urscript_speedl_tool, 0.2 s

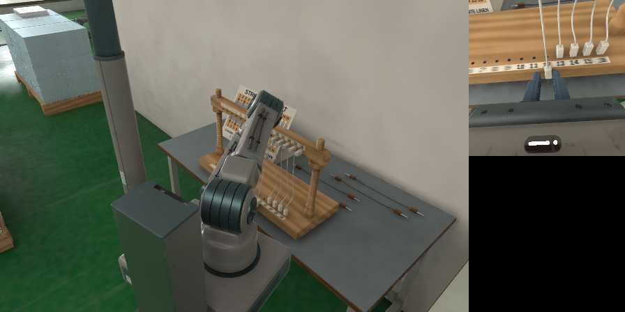R 63 888 1031, 64 56 53, 64 0 -77, 20. Base. Camera 977, 0 55 83, 100 0 0

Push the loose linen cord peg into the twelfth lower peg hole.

speedl(in_tool([-0.042, 0.001, 0.020, 0.00, 0.18, 0.00]), a=5)
rq_move(209)
set_base([0.000, 0.000, 0.00])
